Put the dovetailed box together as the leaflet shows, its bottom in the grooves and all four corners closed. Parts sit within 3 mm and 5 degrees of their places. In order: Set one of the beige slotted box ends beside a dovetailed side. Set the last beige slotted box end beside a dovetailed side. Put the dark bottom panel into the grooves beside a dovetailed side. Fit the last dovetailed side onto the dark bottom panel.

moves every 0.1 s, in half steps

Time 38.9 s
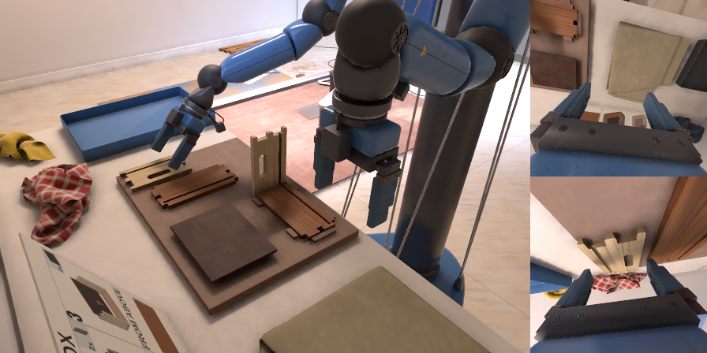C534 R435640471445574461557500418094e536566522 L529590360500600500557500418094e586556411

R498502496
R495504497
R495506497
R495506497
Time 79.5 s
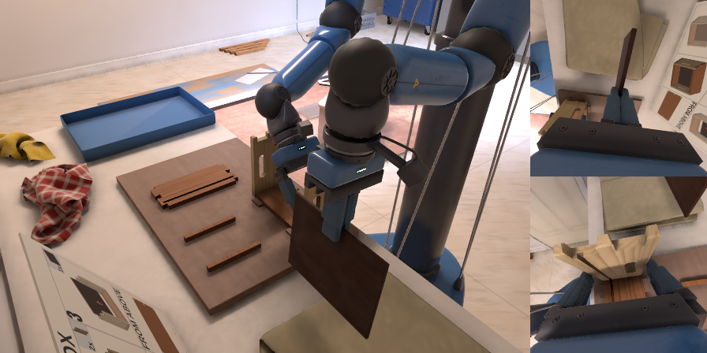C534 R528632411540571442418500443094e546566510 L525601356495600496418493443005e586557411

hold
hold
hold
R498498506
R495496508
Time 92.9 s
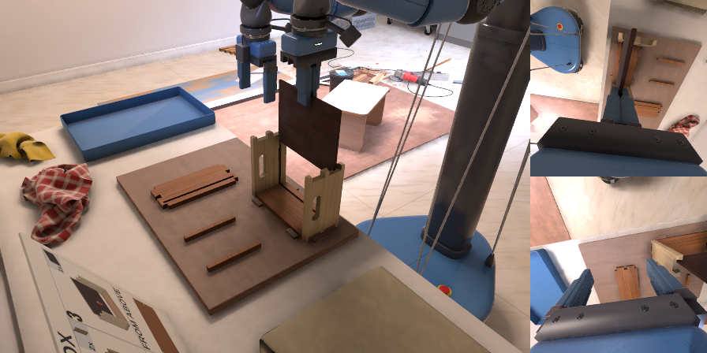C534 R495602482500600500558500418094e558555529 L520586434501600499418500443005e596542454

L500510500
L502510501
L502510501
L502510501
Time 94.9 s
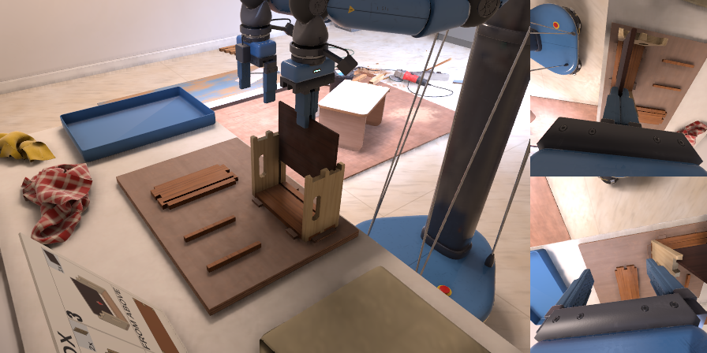C534 R495602482500600500558500418094e558555529 L520598434501600499418500443005e597543454

L500510500
L503510499
L503508499
L502510501
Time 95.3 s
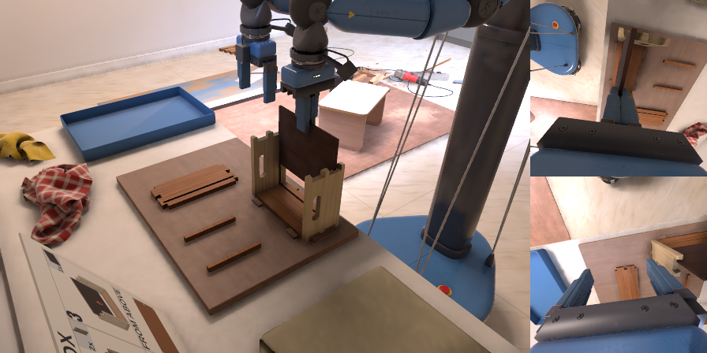C534 R495602482500600500558500418094e558555529 L521601434501600499418500443005e598543454

L502510501
L502510501
L502510501
L502510501
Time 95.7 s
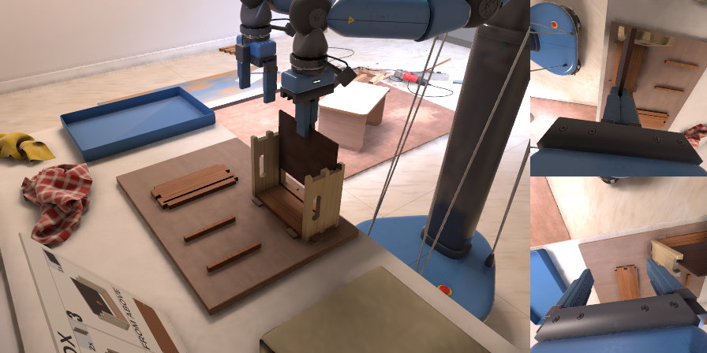C534 R495602482500600500558500418094e558555529 L521603434501600499418500443005e598543454

L503510499
L501510498
L500510500
L502508501
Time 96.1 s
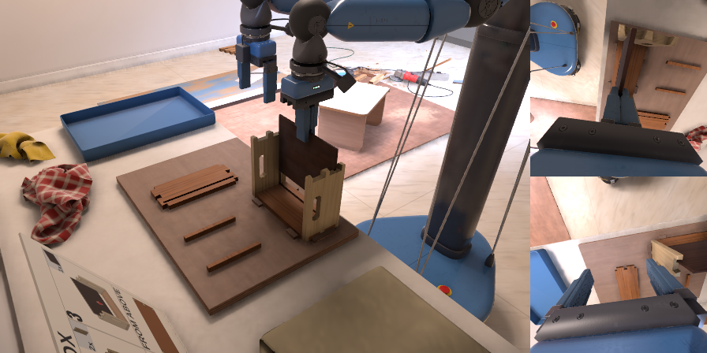C534 R495602482500600500558500418094e558555529 L521606434501600499418500443005e598543454

L502508501
L502510501
L501510503
L501510503
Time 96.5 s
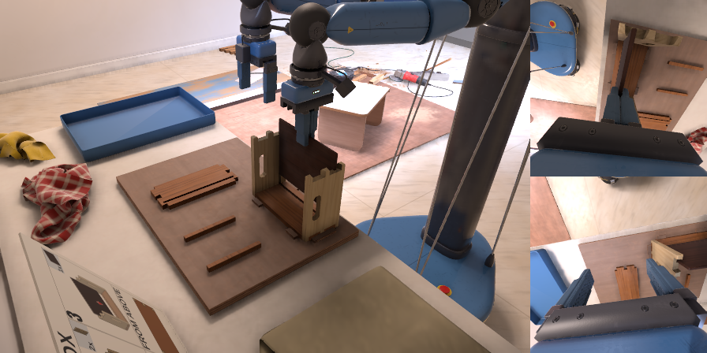C534 R495602482500600500558500418094e558555529 L521608434501600499418500443005e598543454

L500508500
L500508500
L502510501
L502510501
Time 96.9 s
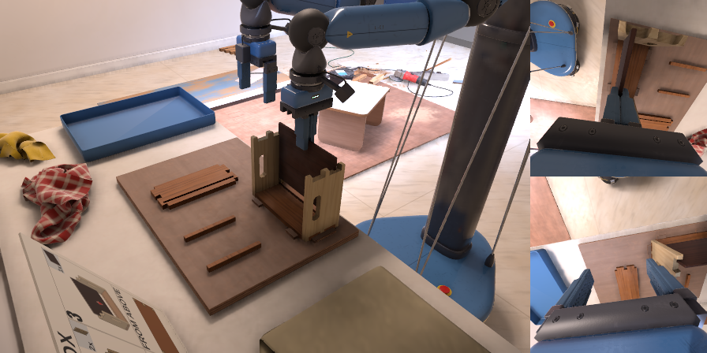C534 R495602482500600500558500418094e558555529 L521611434501600499418500443005e597543454

L502510501
L500510500
L500508500
L500508500
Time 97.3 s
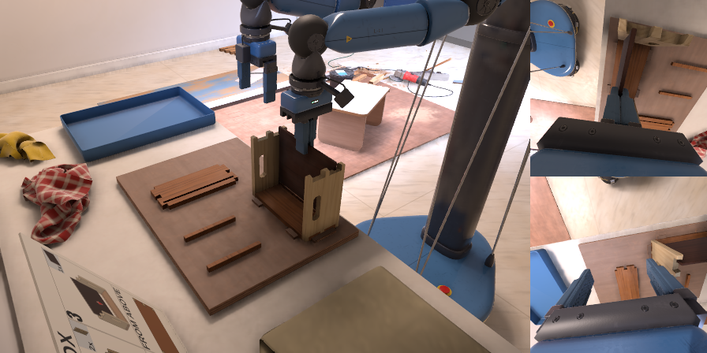C534 R495602482500600500558500418094e558555529 L521613434501600499418500443005e597542454

L502510501
L502506501
L500504500
L500504500
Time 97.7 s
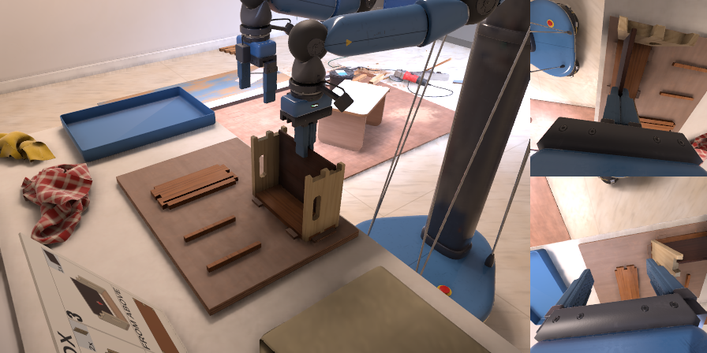C534 R495602482500600500558500418094e558555529 L521615434501600499418500443005e596542454

L502502501
L502502501
L502504501
L502504501
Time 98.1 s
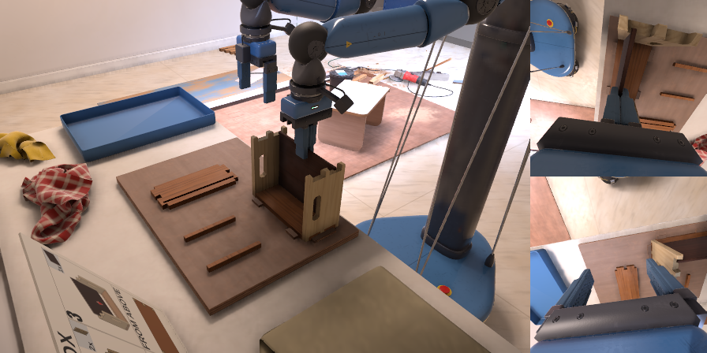C534 R495602482500600500558500418094e558555529 L521616434501600499418500443005e596542454

L502504501
L502504501
L502506501
hold
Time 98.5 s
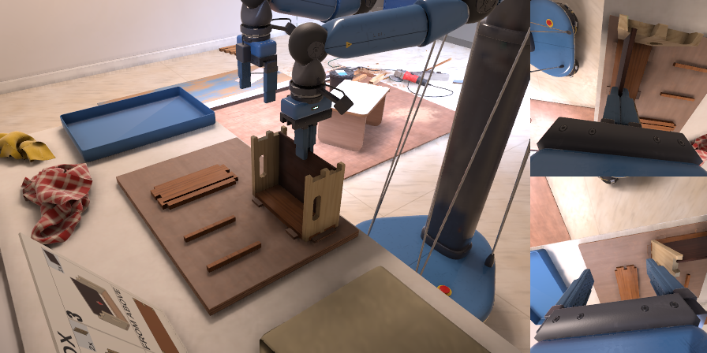C534 R495602482500600500558500418094e558555529 L521616434501600499418500443005e596541454

L500500500
hold
hold
hold
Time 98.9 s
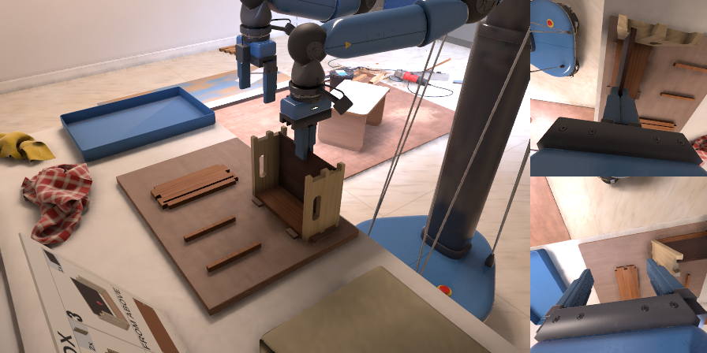C534 R495602482500600500558500418094e558555529 L520616434501600499418500443005e596541454

hold
hold
L502500501500500500540
L500500500500500500540
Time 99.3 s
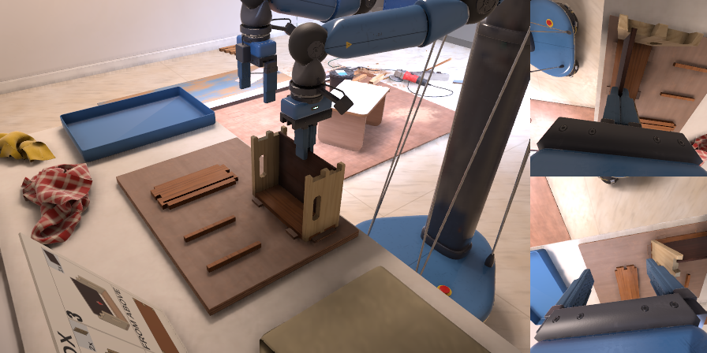C534 R495602482500600500558500418094e558555529 L521616434501600499418500443005e596542454

L500500500500500500540
L500500500500500500540
L502500501500500500540
L500498500500500500540
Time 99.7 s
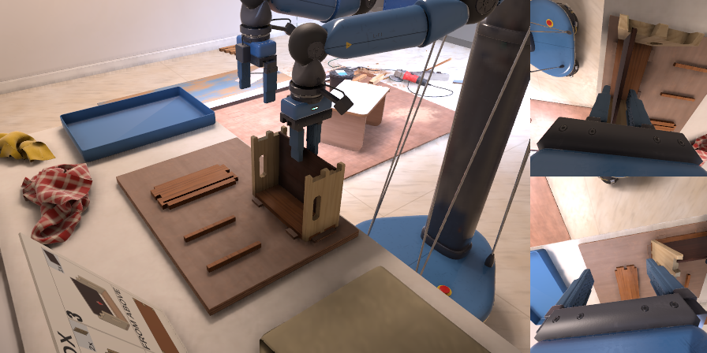C534 R495602482500600500558500418094e558555529 L521616435501600499418500443038e596542454

L500498500500500500540
L500498500500500500540
L502500501500498500540
L500500500500500500535
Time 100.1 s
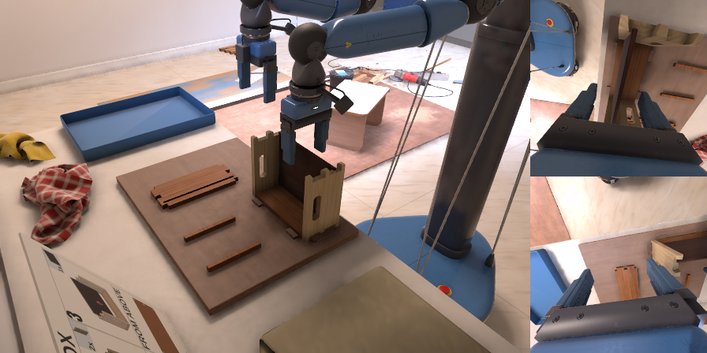C534 R495602482500600500558500418094e558555529 L521616435501600499418500443080e596542454

L500500500500500500500
hold
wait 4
L500496500
L500488500
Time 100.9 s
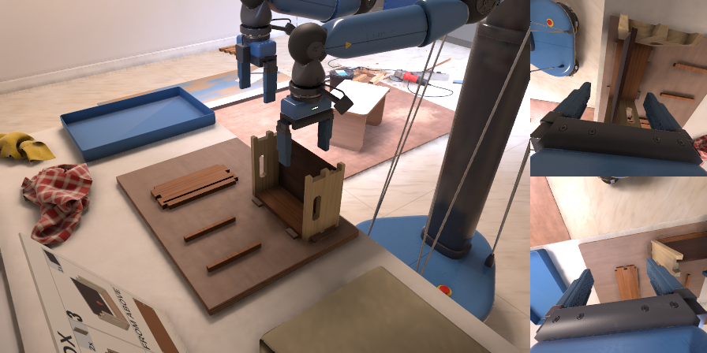C534 R495602482500600500558500418094e558555529 L521616434501600499418500443094e596542454

L500476500
L500462500
L501450503502500501500
L503446507507502504500
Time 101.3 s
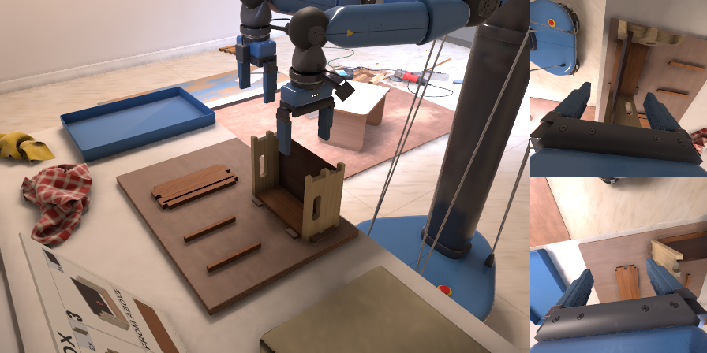C534 R495602482500600500558500418094e558555529 L520608435500600500418500443094e598543454

L506450513515502507500
L508464517521502511500
L509476520525502513500
L509482523528504516500
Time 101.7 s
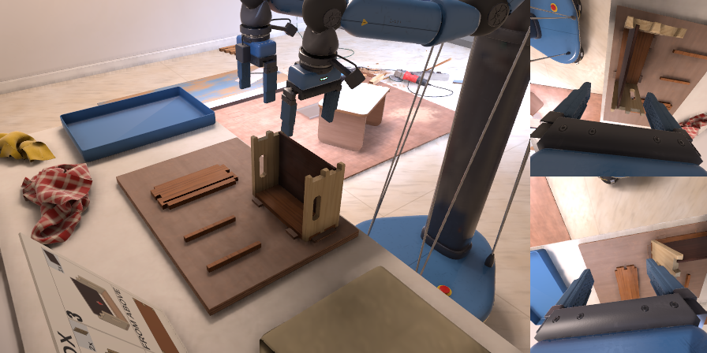C534 R495602482500600500558500418094e558555529 L522600438492599514417501444094e603548453

L508482524530504517500
L508480524530504517500
L508478524529502514500
L511480524529502514500
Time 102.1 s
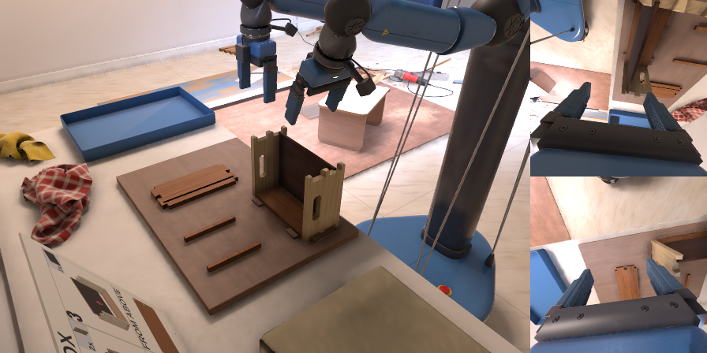C534 R495602482500600500558500418094e558555529 L524595444481592535415503447094e609552451

L512478522530504517500
L514478523530504517500
L511476524530504517500
L510478521530504517500
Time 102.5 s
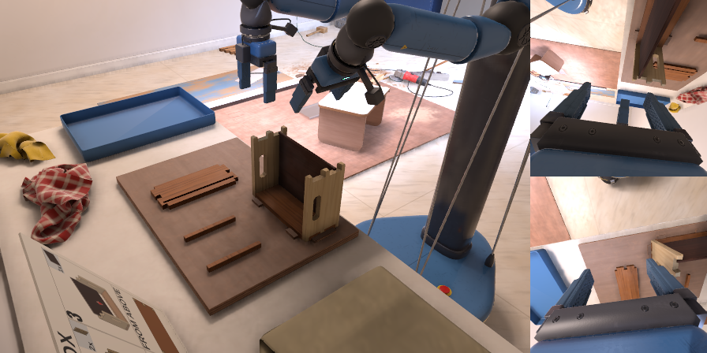C534 R495602482500600500558500418094e558555529 L526590449472578555413504450094e615555449

L510476521528502516500
L510478521528502516500
L510476521530504517500
L512476522530504517500
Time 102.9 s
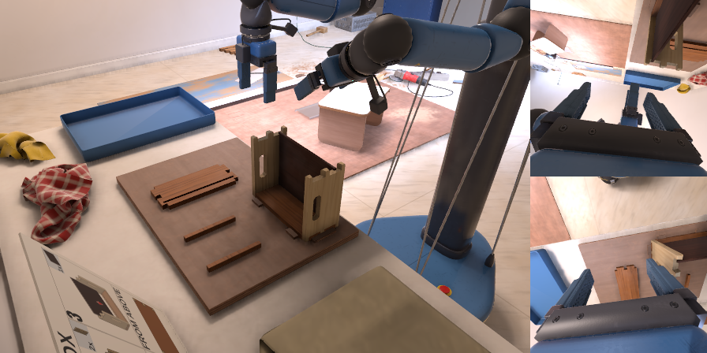C534 R495602482500600500558500418094e558555529 L529585453464560572412504453094e620558449

L512476522530502517500
L510474521530502517500
L511474519528504516500
L511474519528504516500
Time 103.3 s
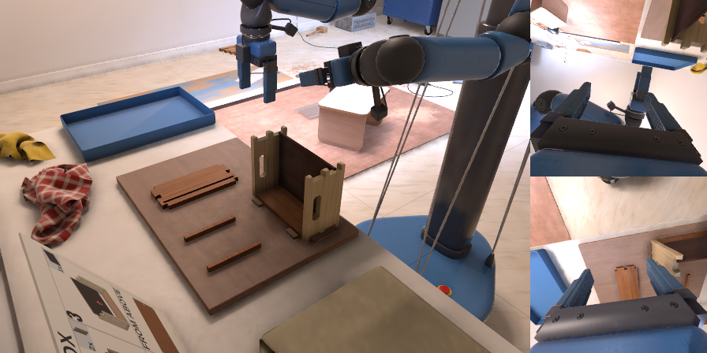C534 R495602482500600500558500418094e558555529 L531580458460538583410503456094e624560449

L511474519530504517500
L511474519530504517500
L513474518528502516500
L512476515525502513500
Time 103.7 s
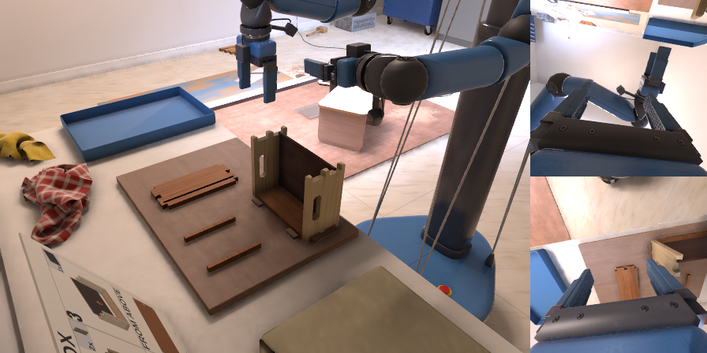C534 R495602482500600500558500418094e558555529 L534574462459514590409501458094e626561450

L511482512521502511500
L509488508513502509500
L506492506508502505500
hold
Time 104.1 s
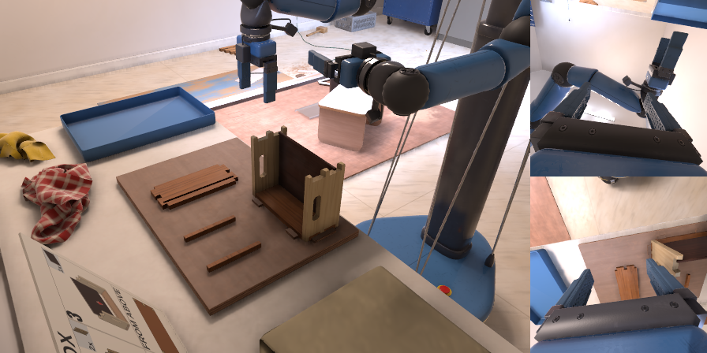C534 R495602482500600500558500418094e558555529 L535571464460500592408500460094e627562451

hold
hold
B502500500
B505500500
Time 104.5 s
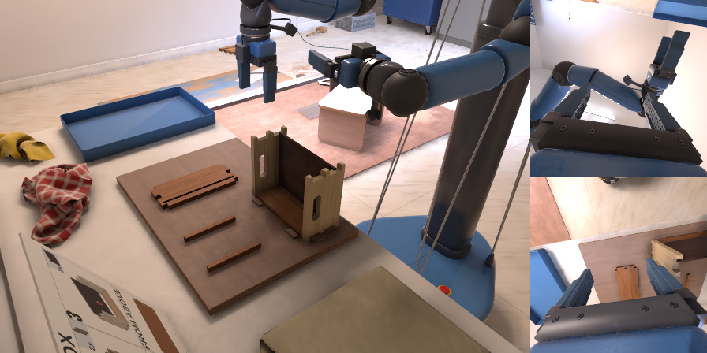C534 R495602482500600500558500418094e558555529 L535571464460500592408500460094e627562450

B510500500
B515500500
B519500500
B522500500
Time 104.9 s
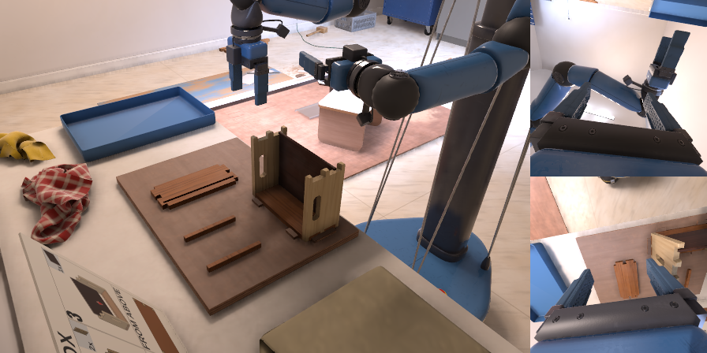C534 R489602478500600500558500418094e553555525 L529571460460500592408500460094e622562447

B526500500
B528500500
B530500500
B531500500
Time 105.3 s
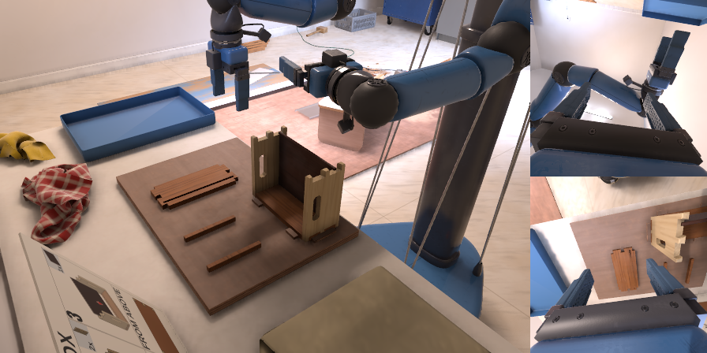C534 R478602470500600500558500418094e543555518 L519571452460500592408500460094e612562440

B532500500
B532500500
B531500500
B529500500
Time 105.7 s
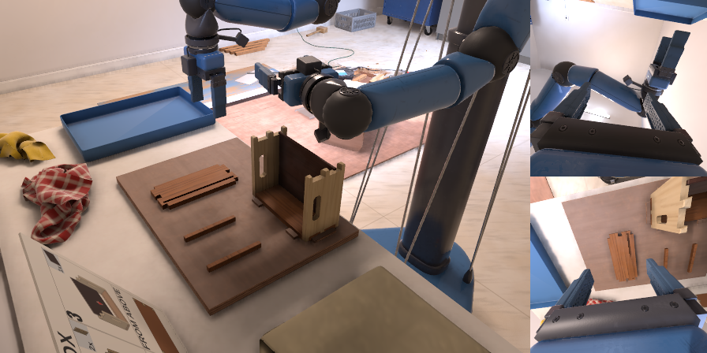C534 R466602462500600500558500418094e531555510 L507571444460500592408500460094e600562432

B527500500
B524500500
B521500500
B517500500
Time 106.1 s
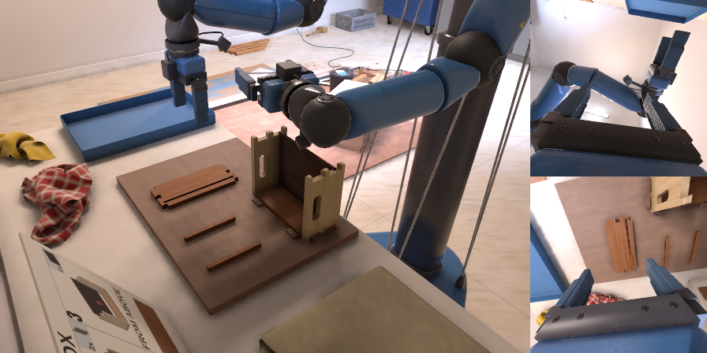C534 R458602456500600500558500418094e523555504 L498571438460500592408500460094e591562426

B512500500
B507500500
hold
hold
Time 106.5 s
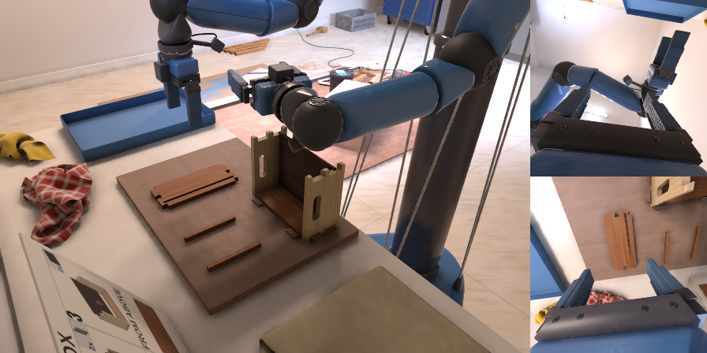C534 R456602454500600500558500418094e519555502 L496571437460500592408500460094e588562423

hold
hold
L498500499
hold
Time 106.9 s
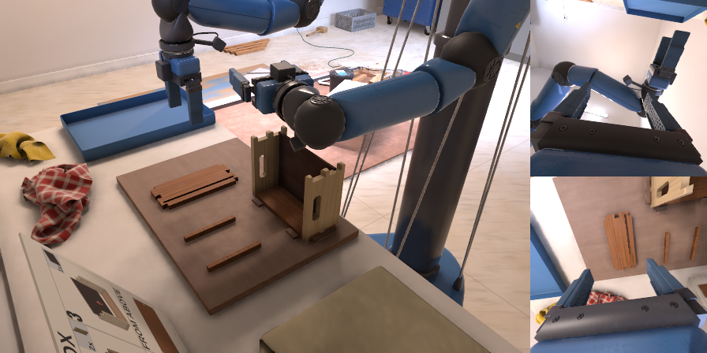C534 R456602455500600500558500418094e520555502 L497571437460500592408500460094e589562424

hold
hold
hold
R502506501
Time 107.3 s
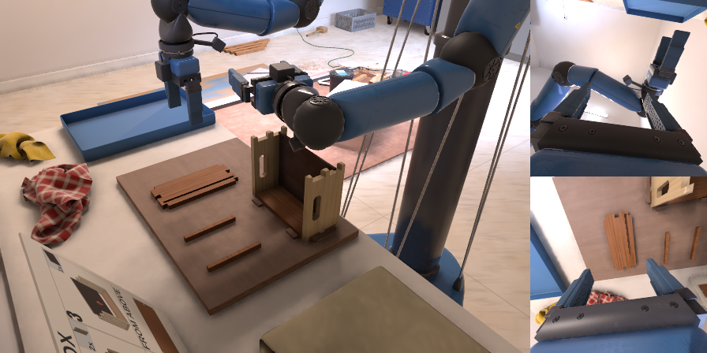C534 R456602455500600500558500418094e520555502 L496571437460500592408500460094e588562423

R503518499
R504536500
R506552502
R510564504
